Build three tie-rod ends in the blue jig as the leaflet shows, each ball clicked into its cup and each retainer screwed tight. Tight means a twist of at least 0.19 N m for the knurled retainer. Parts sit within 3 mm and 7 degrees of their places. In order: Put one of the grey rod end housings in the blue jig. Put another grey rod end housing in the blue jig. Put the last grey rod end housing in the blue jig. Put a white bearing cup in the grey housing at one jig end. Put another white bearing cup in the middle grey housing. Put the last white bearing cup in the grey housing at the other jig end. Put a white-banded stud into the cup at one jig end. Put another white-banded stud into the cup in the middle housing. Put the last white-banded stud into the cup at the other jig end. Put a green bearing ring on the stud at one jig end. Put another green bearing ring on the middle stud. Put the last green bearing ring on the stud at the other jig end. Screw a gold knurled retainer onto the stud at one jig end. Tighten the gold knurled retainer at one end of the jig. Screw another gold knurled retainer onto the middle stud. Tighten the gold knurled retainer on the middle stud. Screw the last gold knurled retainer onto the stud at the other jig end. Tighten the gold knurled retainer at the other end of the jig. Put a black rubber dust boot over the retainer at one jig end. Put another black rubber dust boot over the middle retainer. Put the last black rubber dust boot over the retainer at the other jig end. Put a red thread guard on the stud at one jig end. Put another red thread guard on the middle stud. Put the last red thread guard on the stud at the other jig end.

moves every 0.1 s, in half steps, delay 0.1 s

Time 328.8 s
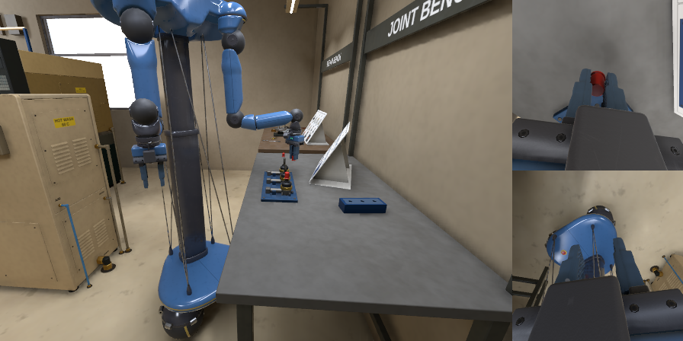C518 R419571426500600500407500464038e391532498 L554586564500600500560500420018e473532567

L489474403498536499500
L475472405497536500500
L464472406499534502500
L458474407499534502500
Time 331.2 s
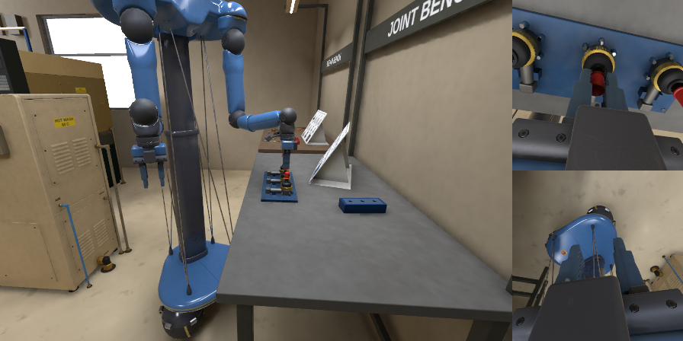C518 R419571426500600500407500464038e391532498 L536582510500600500495500400018e477532564

hold
L500502500500500500515
L500502500500500500512
hold
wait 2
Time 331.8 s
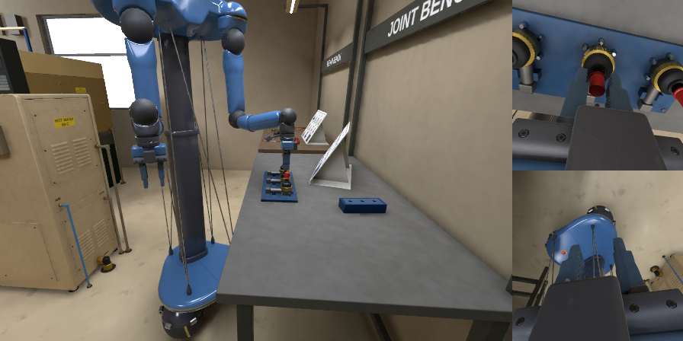C518 R419571426500600500407500464038e391532498 L536583510500600500495500400032e477532564

hold
L500490500
L500474500
L500452503
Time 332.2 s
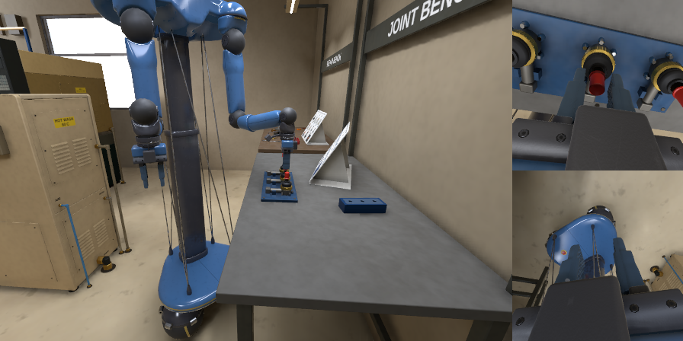C518 R419571426500600500407500464038e391532498 L536581510500600500495500400030e477532564

L503424510
L508422526498494499506
L513444548495484494500
L518474572495474494500
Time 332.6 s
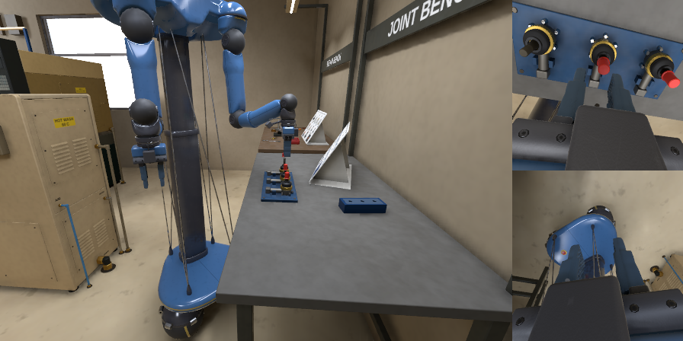C518 R419571426500600500407500464038e391532498 L537567514502600499499499400030e477532563

L520500591500468500500
L521516600504466505500
L523522601505466506500
L523524601504466505500
